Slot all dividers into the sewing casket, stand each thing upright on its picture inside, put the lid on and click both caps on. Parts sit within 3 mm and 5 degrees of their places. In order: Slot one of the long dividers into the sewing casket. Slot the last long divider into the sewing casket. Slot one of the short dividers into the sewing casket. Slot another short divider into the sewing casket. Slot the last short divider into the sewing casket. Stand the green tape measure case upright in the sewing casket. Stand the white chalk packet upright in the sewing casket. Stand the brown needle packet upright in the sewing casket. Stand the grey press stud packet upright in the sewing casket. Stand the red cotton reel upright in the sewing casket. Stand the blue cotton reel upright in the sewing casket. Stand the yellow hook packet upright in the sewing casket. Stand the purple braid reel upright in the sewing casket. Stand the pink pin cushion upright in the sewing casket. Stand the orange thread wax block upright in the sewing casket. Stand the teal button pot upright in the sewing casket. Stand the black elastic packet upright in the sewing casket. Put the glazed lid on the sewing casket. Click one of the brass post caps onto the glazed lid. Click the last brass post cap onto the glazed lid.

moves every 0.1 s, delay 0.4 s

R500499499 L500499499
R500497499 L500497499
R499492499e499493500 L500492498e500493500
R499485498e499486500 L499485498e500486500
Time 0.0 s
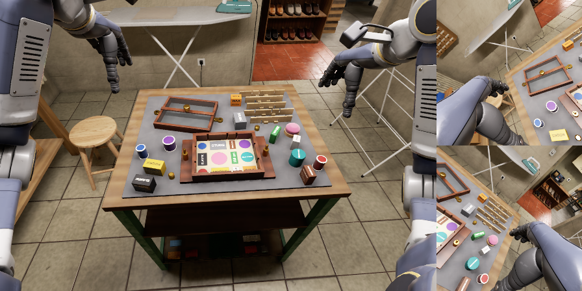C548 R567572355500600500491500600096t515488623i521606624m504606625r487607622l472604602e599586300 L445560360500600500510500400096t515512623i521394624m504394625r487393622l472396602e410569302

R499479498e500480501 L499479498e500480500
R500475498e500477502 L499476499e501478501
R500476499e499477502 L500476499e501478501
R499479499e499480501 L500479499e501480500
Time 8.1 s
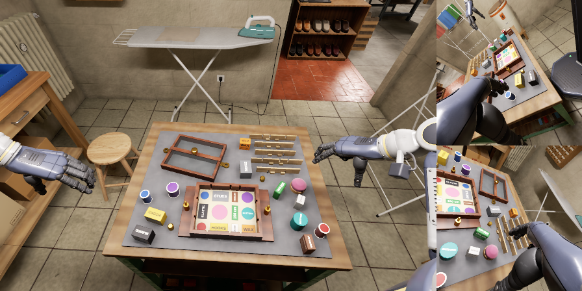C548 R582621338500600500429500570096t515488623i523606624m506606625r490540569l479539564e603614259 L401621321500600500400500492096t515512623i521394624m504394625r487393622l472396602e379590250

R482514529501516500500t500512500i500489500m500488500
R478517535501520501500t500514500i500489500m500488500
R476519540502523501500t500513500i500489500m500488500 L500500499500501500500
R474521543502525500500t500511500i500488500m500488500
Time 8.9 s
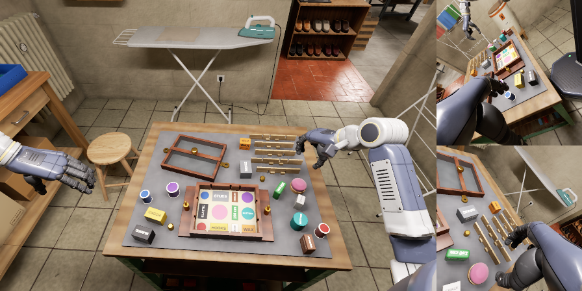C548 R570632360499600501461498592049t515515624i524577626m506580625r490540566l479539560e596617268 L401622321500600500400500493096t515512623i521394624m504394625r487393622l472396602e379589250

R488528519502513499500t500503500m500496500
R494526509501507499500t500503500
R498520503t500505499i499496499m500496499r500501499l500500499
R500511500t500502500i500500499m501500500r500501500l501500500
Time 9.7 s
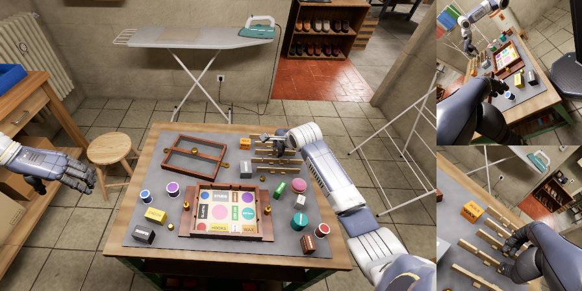C548 R556653382501600504504496600015t515531624i523561625m506562625r490540566l478539559e583619282 L401622321500600500400500493096t515512623i521394624m504394625r487393622l472396602e379589250

R501507499
R501515500501500501500
R500519500
R501519499
R501517499
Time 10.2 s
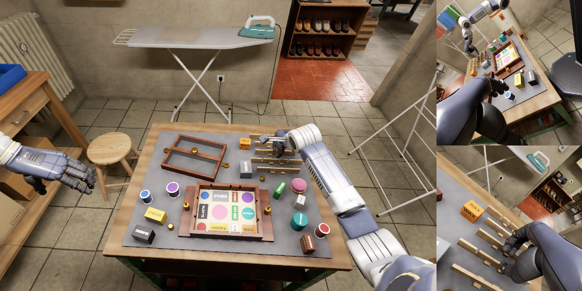C548 R556653382501600505504495600017t515531624i524563626m506563625r490541566l479539560e583619281 L401622321500600500400500493096t515512623i521394624m504394625r487393622l472396602e379589250

R501513499
R500507499
hold
hold
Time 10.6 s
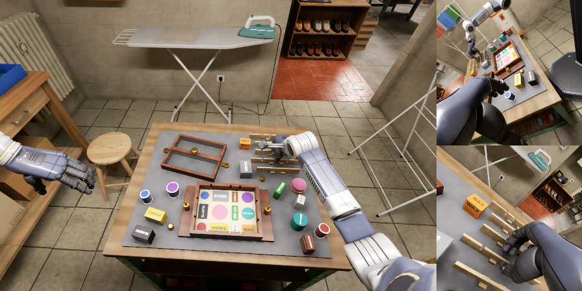C548 R556661382500600506504494600017t515531624i524563626m506563625r490541566l479539560e581621279 L401622321500600500400500493096t515512623i521394624m504394625r487393622l472396602e379589250

Rt500505500i500495500m500496500
R501499499i500494500
Rt500505500i500494500m500495500
Rt500505500i500494500m500495500
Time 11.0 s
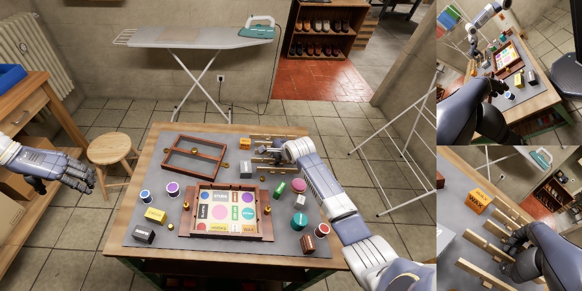C548 R556665382500600506504494600017t515531624i524563626m506563625r490541566l479539560e580622279 L401622321500600500400500493096t515512623i521394624m504394625r487393622l472396602e379589250

Rt500505500i500494500m500495500
Rt500505500i500494500m500495500
Rt500500499i500499499m500497500
Rt500507497i499495497m500498498r500500499l500500499
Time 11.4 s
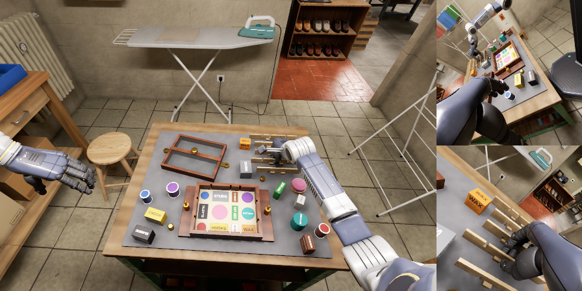C548 R556665382500600506504494600007t515536624i524557626m506558625r490541566l479539560e581622279 L401622321500600500400500493096t515512623i521394624m504394625r487393622l472396602e379589250

Rt501514495i498492496m500496497r500500497l500500497
Rt502520493i497491495m500494496
Rt502518494i497491496r500500497l501500497
R501498499t502516494i497490496r500500497l501500497
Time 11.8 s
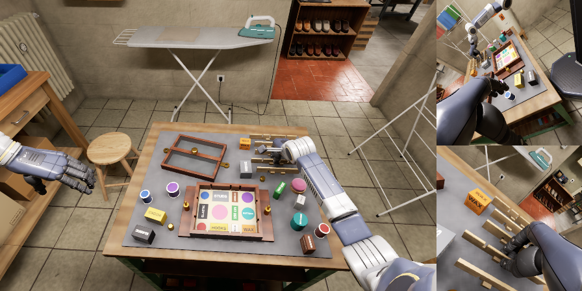C548 R556665382500600506504494600002t515537625i524554627m506554625r490541566l479539560e581622279 L401622321500600500400500493096t515512623i521394624m504394625r487393622l472396602e379589250

R501491499
R501482499r500500497l500500498e506495505
R501473499r500500497l500500498e508492508
R499467498
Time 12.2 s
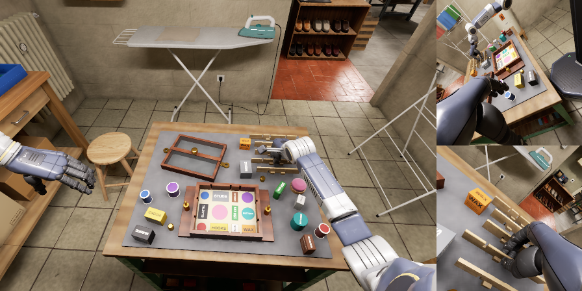C548 R556665382500600506504494600000t515539624i524554626m507554625r490540563l479539556e580622279 L401622321500600500400500493096t515512623i521394624m504394625r487393622l472396602e379589250

R490465490500501500500r499501497l500501498
R479467481
R467480470
R458493462499501500500r500501499l500501499e488511490
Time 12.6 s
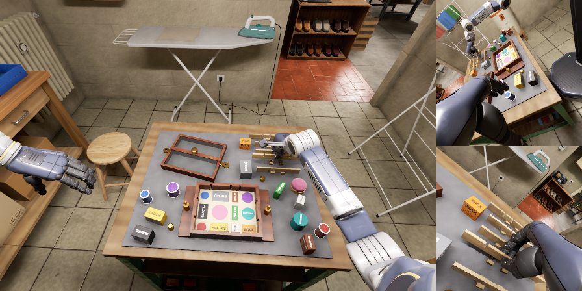C548 R556656382500600506504494600000t515539624i524554626m507555625r491540559l479539553e583620280 L401621321500600500400500493096t515512623i521394624m504394625r487393622l472396602e379590250

R455499459e485512489
R455500459499501500500e483512489
R454501459m499493496r500502499e482510491
R455501460500501500500e483508494
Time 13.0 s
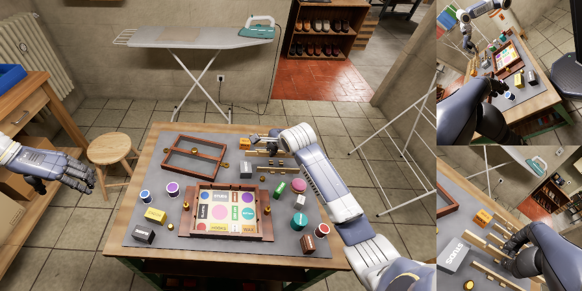C548 R545645372500600506505494600000t515539624i524554626m507555625r490541557l479540552e581621279 L401622321500600500400500493096t515512623i521394624m504394625r487393622l472396602e379589250

R457500461 L501499499
R460500463499501501500
R466504469
R474510476
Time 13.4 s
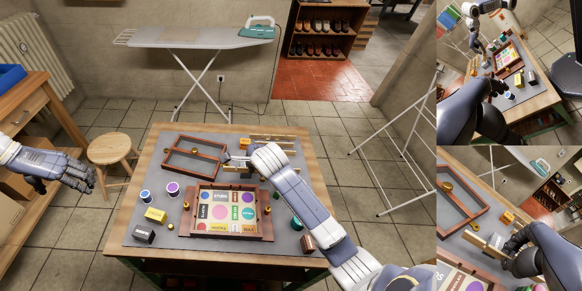C548 R524645354500600506507494600000t515539624i524554626m507554625r490543556l478541551e574627274 L401622321500600500400500493096t515512623i521394624m504394625r487393622l472396602e379589250

R485515485
R495516493
R500510497
R501503499
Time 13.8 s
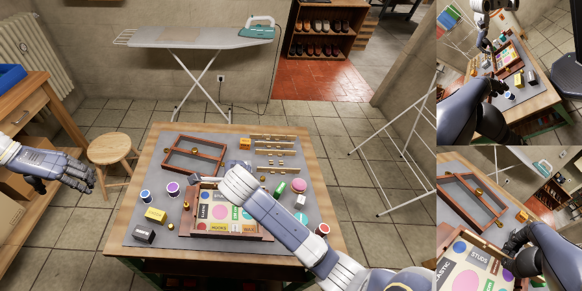C548 R508646340500600505509495599000t515539624i524554626m507555624r490543556l478541551e567629272 L401621321500600500400500493096t515512623i521394624m504394625r487393622l472396602e380589250

hold
hold
hold
hold
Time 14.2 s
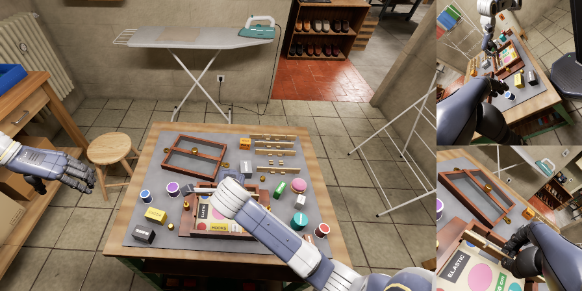C548 R505652337500600505508495600000t515539624i524554626m507555624r490543556l478541551e565631268 L401621321500600500400500493096t515512623i521394624m504394625r487393622l472396602e379589250

R502499500
hold
hold
R502500499
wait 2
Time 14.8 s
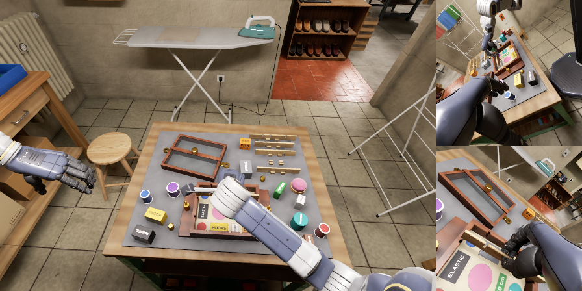C548 R505651337500600505508495600000t515539624i524554626m507555624r490543556l478541551e565631268 L401621321500600500400500493096t515512623i521394624m504394625r487393622l472396602e379589250

R501500499499500500500e502498506
R501503499498499499500e503497507
R502505499497499499500
R502504499497499499500
R501503499499499498500
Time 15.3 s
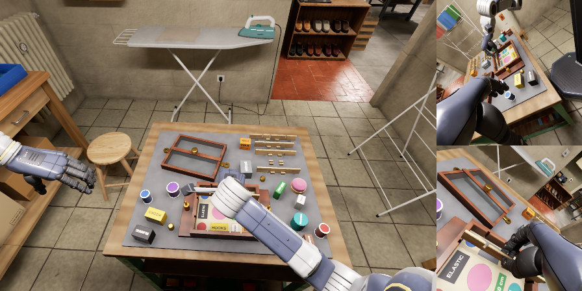C548 R505652337500600505508495600000t515539624i524554626m507555624r490543556l478541551e565631268 L401621321500600500400500493096t515512623i521394624m504394625r487393622l472396602e379589250

R500503499500499497500
R500503499500500497500
hold
R501500499500500499500
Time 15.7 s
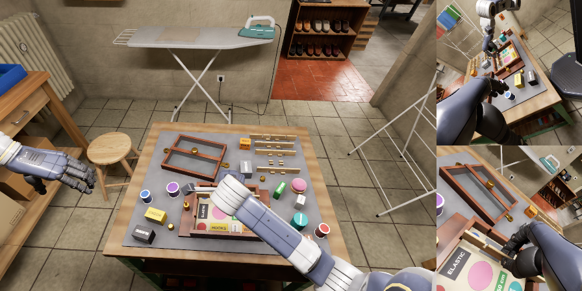C548 R506654337502600501507499600000t515539624i524554626m507555624r490543556l478541551e566630270 L401622321500600500400500493096t515512623i521394624m504394625r487393622l472396602e379589250

R501500499
hold
hold
hold
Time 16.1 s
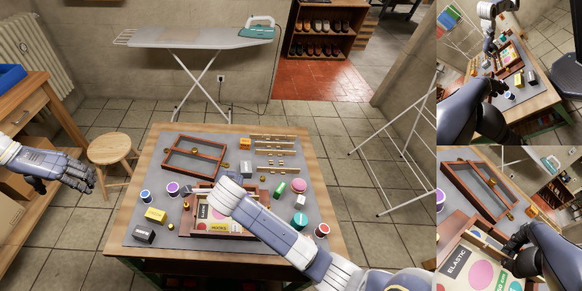C548 R505655337505600501507499600000t515539624i524554626m507554624r490543556l478541551e565630272 L401622321500600500400500493096t515512623i521394624m504394625r487393622l472396602e380589250

R500499500499500499500
R499500500t503516494i498491497m499493497l500501500
R499500500500500501500
R500501499
R501501499500500502500
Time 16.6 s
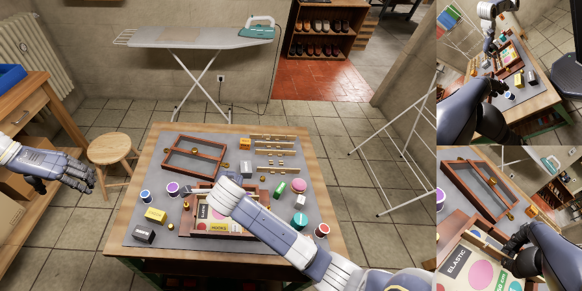C548 R505655337506600501506499600000t515539624i524554626m507554624r490543556l478541551e565630272 L401622321500600500400500493096t515512623i521394624m504394625r487393622l472396602e379589250

R501501499500500503500
R501501498
R501501498501500502500
R502502499
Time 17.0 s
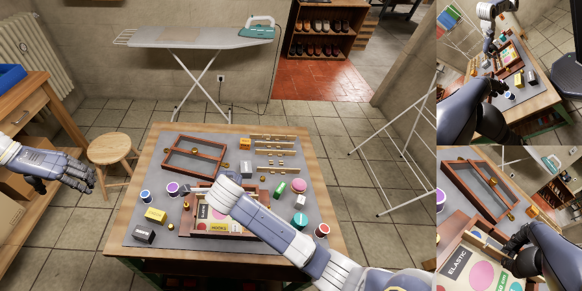C548 R505655337506600500507500600000t515539624i524554626m506555625r490543556l478542551e565629273 L401622321500600500400500493096t515512623i521394624m504394625r487393622l472396602e379589250

R502502499500500501500
R502503499
R502504499
R502505499
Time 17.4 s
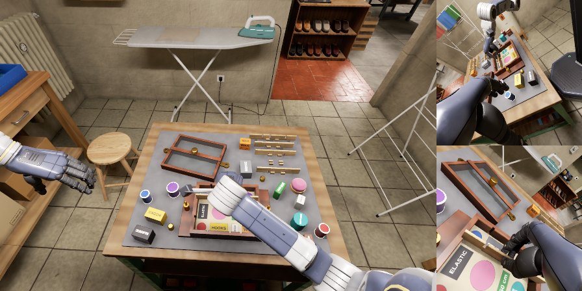C548 R505656337502600500507500600000t515539624i524554626m506555625r490543556l478542551e565630270 L401621321500600500400500493096t515512623i521394624m504394625r487393622l472396602e379589250

R501505499
R501505499
R501505499
R501505499
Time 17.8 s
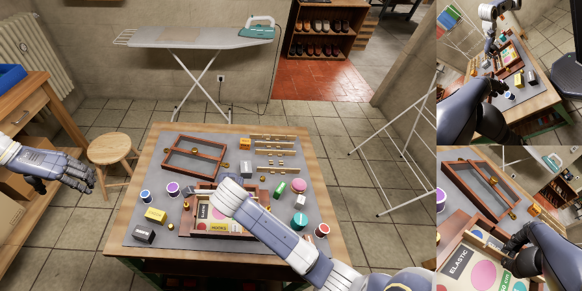C548 R505657337502600500507500600000t515539624i524554626m506555625r490543556l478542551e565631268 L401622321500600500400500493096t515512623i521394624m504394625r487393622l472396602e379589250

R501505499
R501505499
R501504499
R501502499
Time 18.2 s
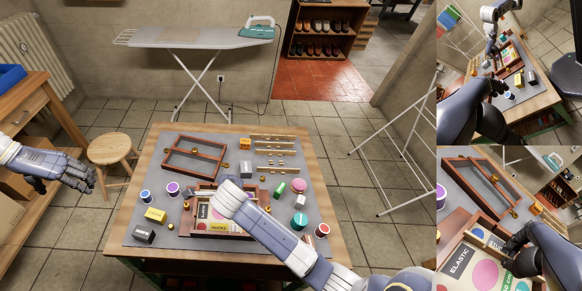C548 R505660337502600500507500600000t515539624i524554626m506555625r490543556l478542551e565631267 L401621321500600500400500493096t515512623i521394624m504394625r487393622l472396602e379589250

hold
hold
Rt502510497i499494498m499495498
Rt500502499i500499499m500499499
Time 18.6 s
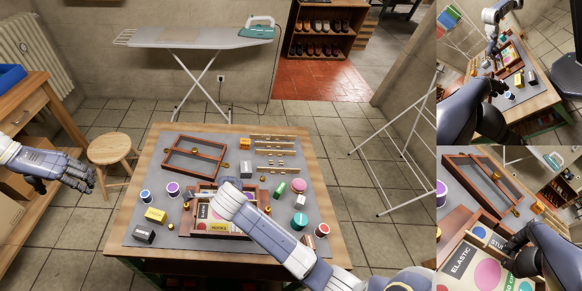C548 R505662337502600500507500600000t515539624i524554626m506555625r490543556l478542551e565632266 L401621321500600500400500493096t515512623i521394624m504394625r487393622l472396602e379589250

R501499499t500499500i500501500m500501500
Rt500498500i500503500m500503500
Rt500497500i500503500m500504500
Rt500496500i499504500m500504500
